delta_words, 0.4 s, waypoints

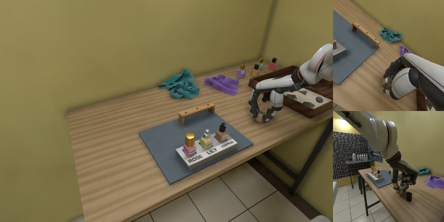R 367 478 631, 0 100 -1, -51 1 86, 18, tips 21 45 176, 33 85 178, 9 85 177, -14 61 79, -31 59 72. Camera 513, -2 58 82, 100 3 0

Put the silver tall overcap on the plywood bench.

R left 1 down 2 tipaway 0 close 15t501511497i499494498m500495498r500501500l501500500
